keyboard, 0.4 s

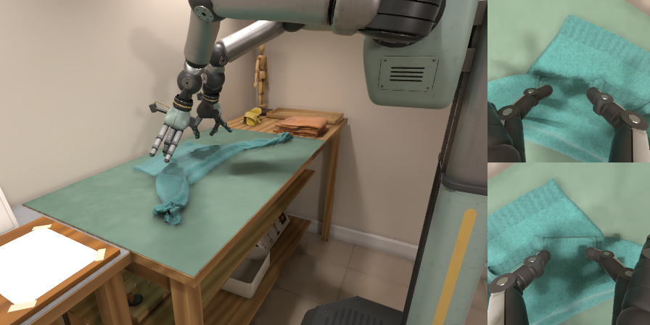R -154 313 1120, -22 93 30, 81 0 59, 45, tips 0 -33 145, 23 99 132, 0 29 147, -23 101 130. L -252 313 937, -37 93 3, 7 0 100, 44, tips 0 33 145, 23 -103 129, 0 -29 147, -23 -101 131. Base. Camera 1207, 0 36 93, 100 1 0

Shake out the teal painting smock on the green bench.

R> a3 f10 w2 x1 index 0 -1 1 L> f10 z2
